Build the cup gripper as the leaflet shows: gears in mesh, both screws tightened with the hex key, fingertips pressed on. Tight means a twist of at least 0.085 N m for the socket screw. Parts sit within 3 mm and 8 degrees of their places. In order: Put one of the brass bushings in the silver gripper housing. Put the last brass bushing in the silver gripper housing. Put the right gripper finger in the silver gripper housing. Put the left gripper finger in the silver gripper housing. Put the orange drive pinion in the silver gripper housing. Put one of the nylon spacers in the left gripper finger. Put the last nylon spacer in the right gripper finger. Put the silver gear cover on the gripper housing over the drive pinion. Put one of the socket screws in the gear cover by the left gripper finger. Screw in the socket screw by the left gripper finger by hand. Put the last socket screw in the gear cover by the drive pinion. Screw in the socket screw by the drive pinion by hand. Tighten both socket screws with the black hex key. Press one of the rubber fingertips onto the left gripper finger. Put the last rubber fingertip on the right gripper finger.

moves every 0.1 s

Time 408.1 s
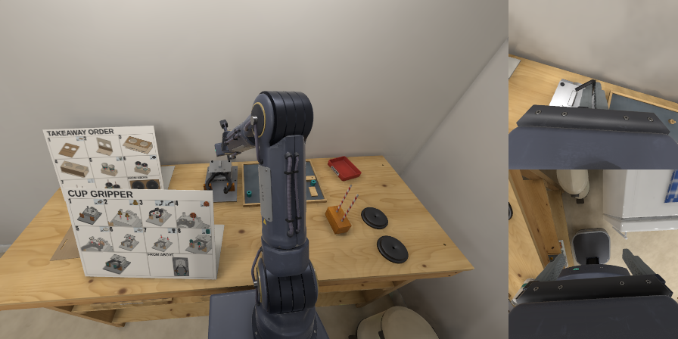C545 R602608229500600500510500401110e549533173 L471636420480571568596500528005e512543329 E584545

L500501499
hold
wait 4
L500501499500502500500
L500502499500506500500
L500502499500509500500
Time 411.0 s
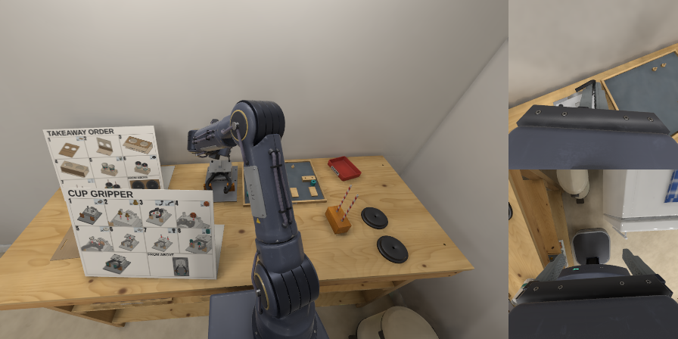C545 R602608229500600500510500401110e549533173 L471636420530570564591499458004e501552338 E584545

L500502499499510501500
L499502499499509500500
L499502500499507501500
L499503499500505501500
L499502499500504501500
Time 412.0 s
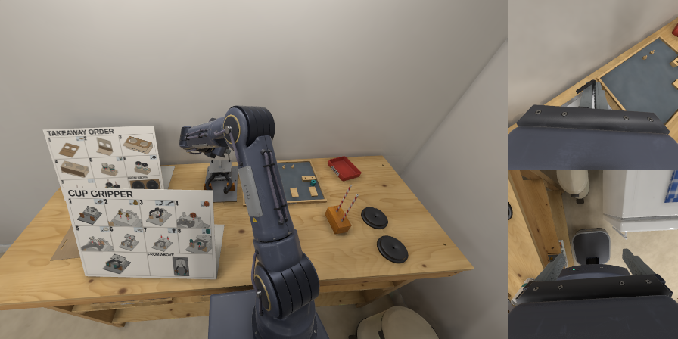C545 R602608229500600500510500401110e549533173 L471636420543571556580499440004e497557342 E584545

L499502499500510501500
L499502500499508501500
hold
L499502499500501501500
hold
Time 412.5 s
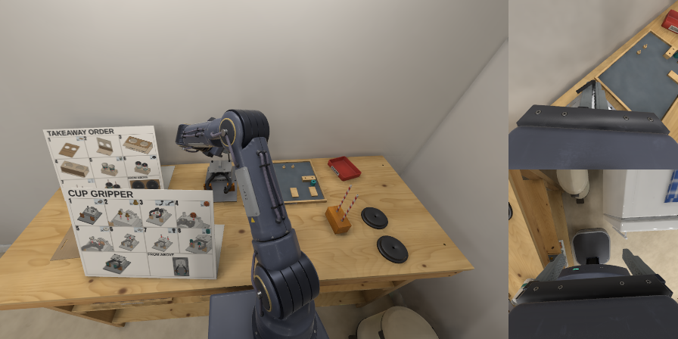C545 R602608229500600500510500401110e549533173 L471636420549571551572499431004e494559344 E584545

hold
L499502499500502501500
L499503499500504501500
L499503499500505501500
L499503500499506501500
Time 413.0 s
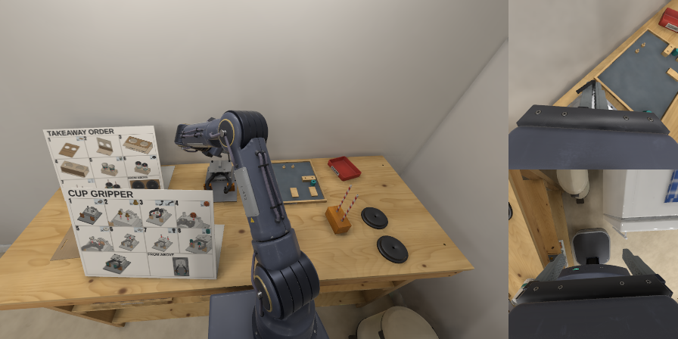C545 R602608229500600500510500401110e549533173 L471636420551570550570500428004e493561344 E584545

L499503500499506501500
L499503499500506501500
L499503499500506501500
L499503499500507501500
L499502500499507501500
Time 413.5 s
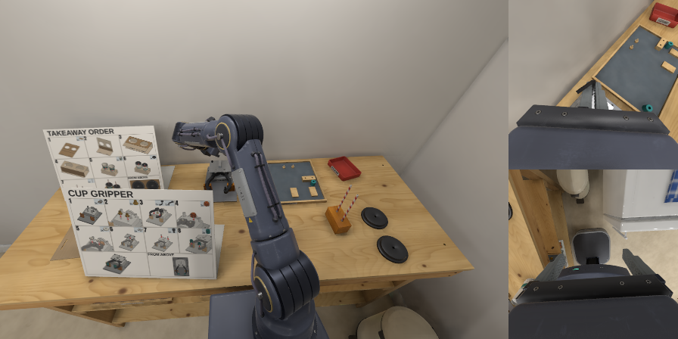C545 R602608229500600500510500401110e549533173 L471636420556570544562500422004e491564346 E584545

L499503499500506501500
L499503499500506501500
L500503499500506502500
L500502500499506502500
L499503499500506501500
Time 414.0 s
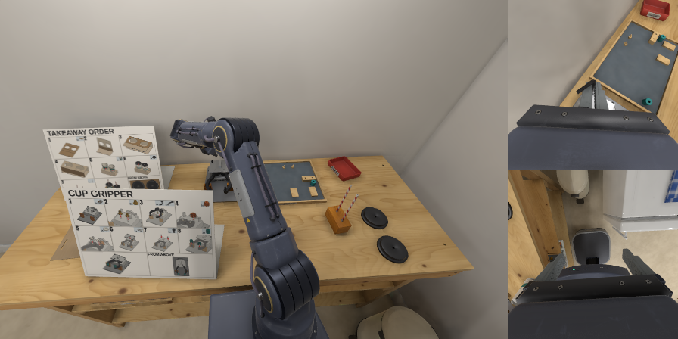C545 R602608229500600500510500401110e549533173 L472636420560570538554500416004e489567347 E584545

L499503500500507501500
L499503500500507501500
L499503499500506501500
L499503500500506501500
L500502499500505502500
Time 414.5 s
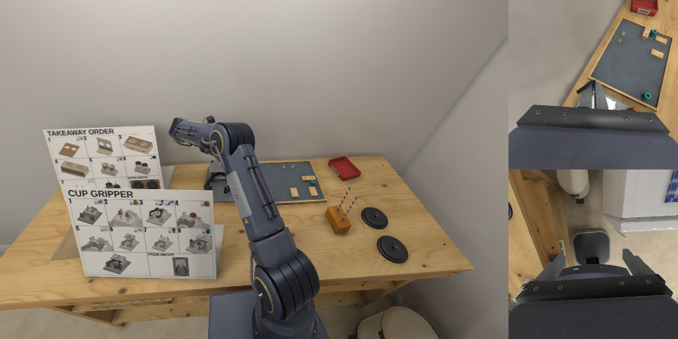C545 R602608229500600500510500401110e549533173 L471636420565570531543500410004e486571349 E584545

hold
hold
hold
L499502500499499501500
L499502500499497501500
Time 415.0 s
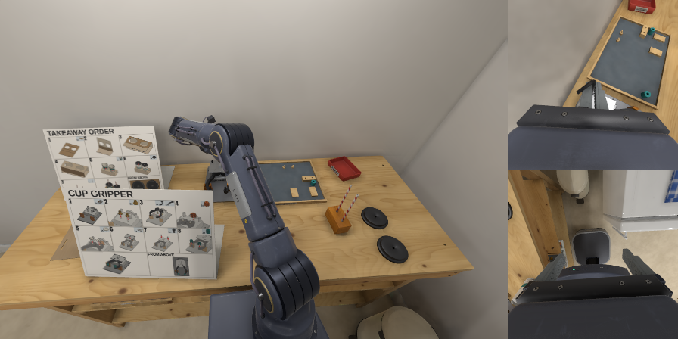C545 R602608229500600500510500401110e549533173 L472636419565570530542500409004e486571349 E584545

L499501499500493501500
L499500499500490501500
L499498499500492501500
L500496500500495501500
L500494500500495500500
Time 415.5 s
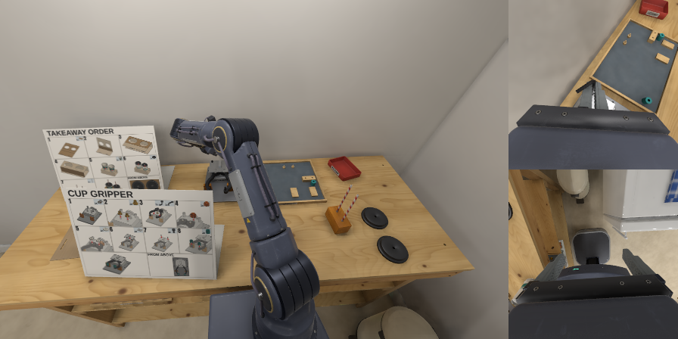C545 R602608229500600500510500401110e549533173 L472636419560571537553500415004e489567347 E584545

L500492500500493500500
L500495499500489500500
L499498498500486500500
L499500498500485500500
L499500499500485500500
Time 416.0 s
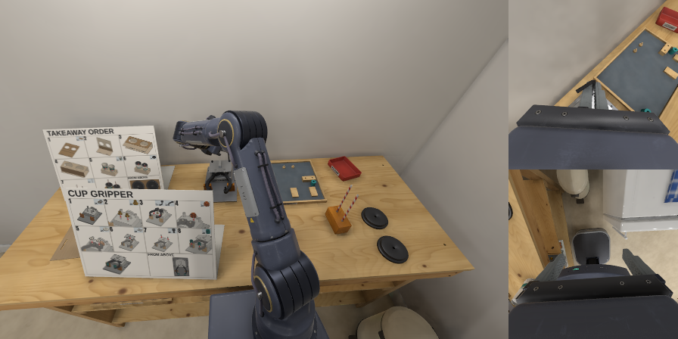C545 R602608229500600500510500401110e549533173 L471635419551571549570500428004e493560344 E584545

L500500499500484501500
L500499499500484500500
L500499499500484500500
L499500499500484500500
L500500499500484501500
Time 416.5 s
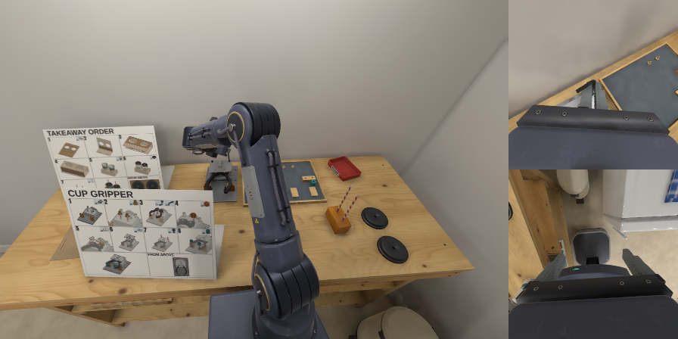C545 R602608229500600500510500401110e549533173 L471635420537571560586500448004e499553339 E584545

L499499499500484500500
L500499499500484500500
L500499499500484500500
L500498499500484500500
L498499499500484500500
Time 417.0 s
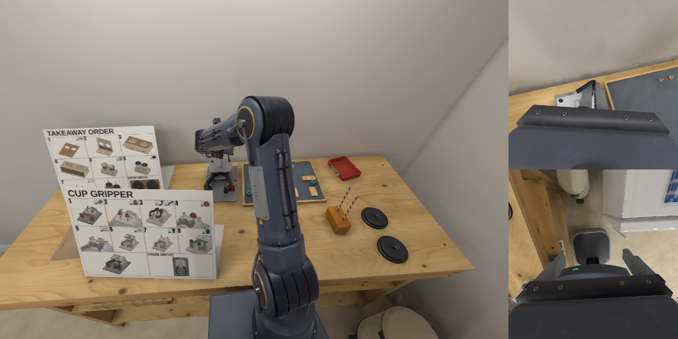C545 R602608229500600500510500401110e549533173 L471635420516571568597500478004e505548334 E584545

L498500499500484500500
L499500498500485500500
L499500498500486500500
L499499499500488500500
L500499500499491500500
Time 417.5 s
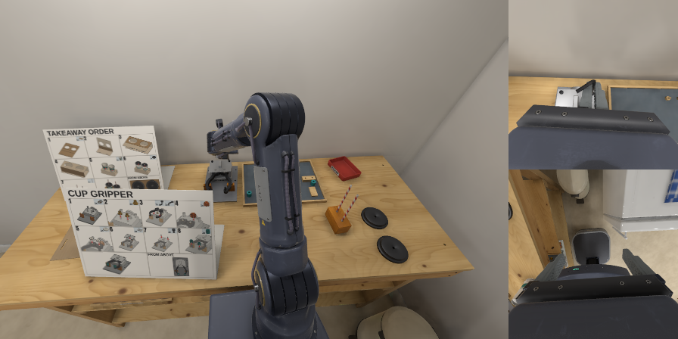C545 R602608229500600500510500401110e549533173 L470635420499571570600500502004e509545331 E584545

L499499499500495500500
L499499499500498500500
L499499499500499500500
L500499499
hold
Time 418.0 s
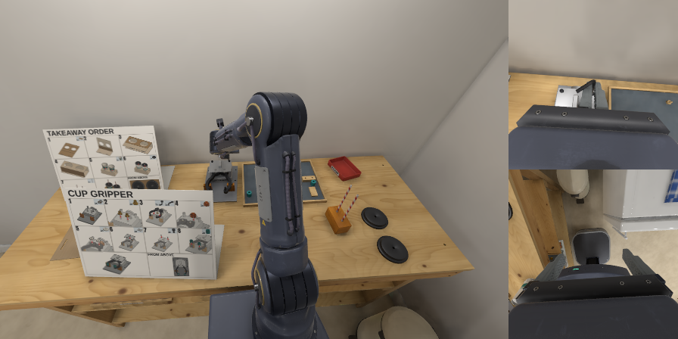C545 R602608229500600500510500401110e549533173 L470635420496572570600500506004e510544330 E584545

hold
hold
L501499499
L502498499
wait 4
L500500499
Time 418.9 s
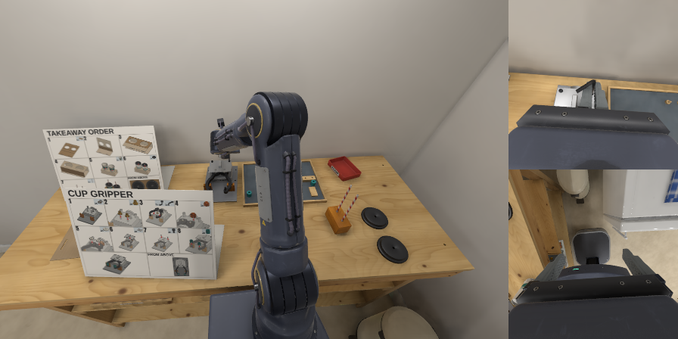C545 R602608229500600500510500401110e549533173 L471635420496572570600500505004e510544330 E584545

L500501499
L500502499
L499501499
L499501499
L500501499
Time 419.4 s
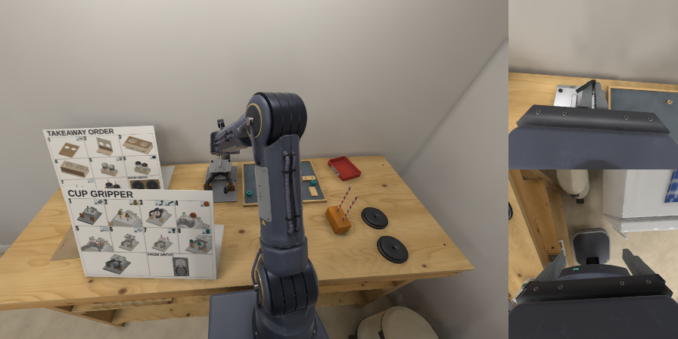C545 R602608229500600500510500401110e549533173 L471636420496571570600500505004e509544330 E584545

L500501499
L500501499
L499501499
L499501498
hold
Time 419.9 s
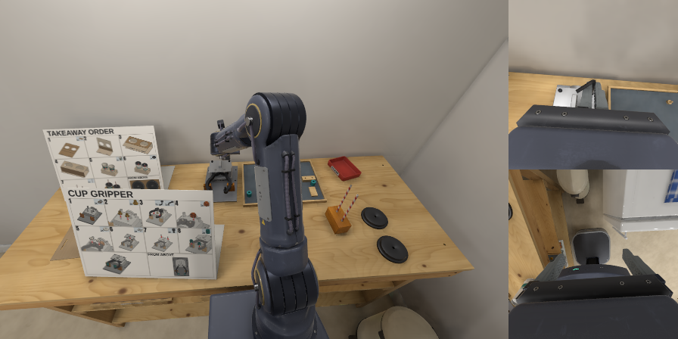C545 R602608229500600500510500401110e549533173 L471636420496571570600500505004e509545331 E584545

L500501498
hold
L500501499
hold
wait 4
L500502498500501500500
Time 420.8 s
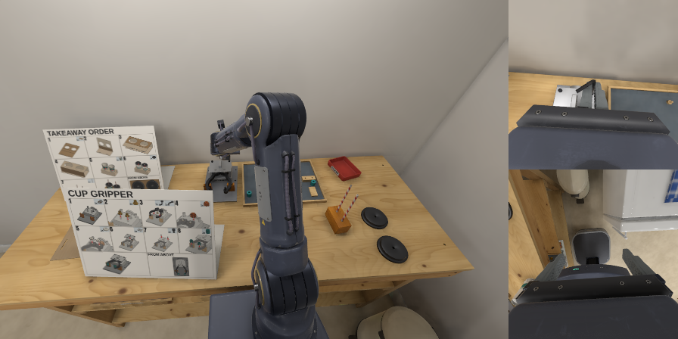C545 R602608229500600500510500401110e549533173 L471636420496571570600500506004e509545331 E584545

L500502498500504500500
L500502499499506500500
L500503499499506500500
L500503499499506500500
L500503498500506500500
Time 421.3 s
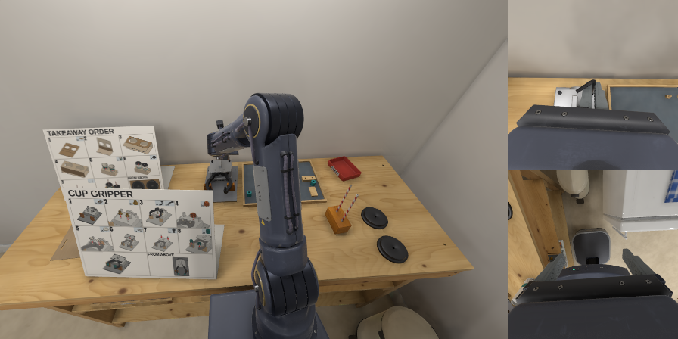C545 R602608229500600500510500401110e549533173 L471636420502571571600500497004e508545332 E584545

L500503499499507500500
L500503499499507500500
L500504499499506500500
L500503499499504500500
L500503499499503500500
